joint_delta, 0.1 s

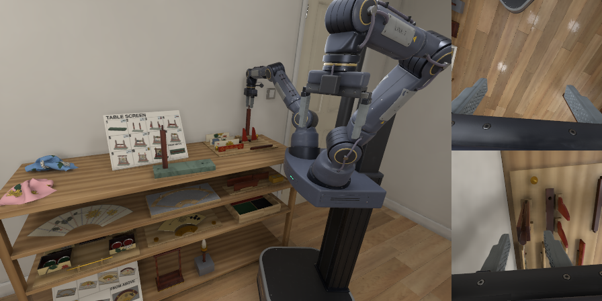R joints 41 33 -42 49 16 84 -98, 296 -710 261, 1 -2 -100, -44 90 -2, 47. L joints -16 -15 -33 84 -28 101 21, 258 458 416, 0 0 -100, -71 71 0, 110. Torso joints 591. Base. Camera 502 954 544, -2 -93 -36, -100 1 3

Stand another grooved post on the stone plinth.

R498510504546503445493500 L500500500501500500500500 B500500500
